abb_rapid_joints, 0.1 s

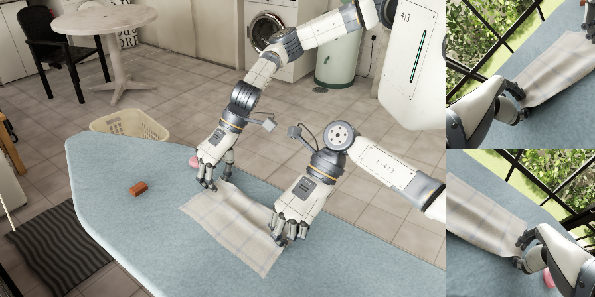R joints 64 17 -84 79 45 -51 36, 514 41 895, -1 0 -100, 83 56 0, 24, tips 15 27 125, 24 66 125, 6 66 125, -10 40 66, -21 39 60. L joints 14 47 -43 128 5 -97 83, 380 218 895, 3 2 -100, -83 -55 -4, 23, tips 15 -28 125, 24 -66 126, 7 -66 125, -10 -40 66, -22 -39 59. Torso joints 642. Camera 516 680 1440, -2 -82 -57, -100 6 -5
T_ROB_R: MoveAbsJ [63.7,17.4,-83.7,78.6,45.4,-51.5,35.8], vmax, fine, tool0;
T_ROB_R: g_MoveTo 23.6;
T_ROB_R: Set_thumb [15.0,27.4,124.5];
T_ROB_R: Set_index [23.5,66.0,125.3];
T_ROB_R: Set_middle [5.9,66.0,124.9];
T_ROB_R: Set_ring [-9.8,40.2,65.9];
T_ROB_R: Set_little [-21.4,39.0,59.8];
T_ROB_L: MoveAbsJ [14.2,47.1,-42.9,127.5,4.9,-96.8,83.1], vmax, fine, tool0;
T_ROB_L: g_MoveTo 23.2;
T_ROB_L: Set_thumb [14.9,-28.1,124.6];
T_ROB_L: Set_index [23.5,-66.1,125.9];
T_ROB_L: Set_middle [6.5,-66.3,125.3];
T_ROB_L: Set_ring [-10.3,-40.5,66.2];
T_ROB_L: Set_little [-21.7,-39.2,59.4];
Set_torso [642.2];

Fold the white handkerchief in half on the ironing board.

T_ROB_R: MoveAbsJ [63.7,17.0,-83.8,77.9,45.8,-51.5,35.5], vmax, fine, tool0;
T_ROB_R: g_MoveTo 23.8;
T_ROB_R: Set_thumb [15.2,27.3,124.6];
T_ROB_R: Set_index [23.5,66.0,125.7];
T_ROB_R: Set_middle [5.9,66.2,125.0];
T_ROB_R: Set_ring [-9.8,40.2,65.7];
T_ROB_R: Set_little [-21.2,38.9,59.9];
T_ROB_L: MoveAbsJ [14.1,47.1,-43.1,127.3,4.5,-96.7,83.2], vmax, fine, tool0;
T_ROB_L: g_MoveTo 24.1;
T_ROB_L: Set_thumb [15.5,-28.8,124.0];
T_ROB_L: Set_index [23.5,-64.6,125.5];
T_ROB_L: Set_middle [6.5,-65.7,125.1];
T_ROB_L: Set_ring [-10.3,-40.5,66.3];
T_ROB_L: Set_little [-20.8,-39.5,59.0];
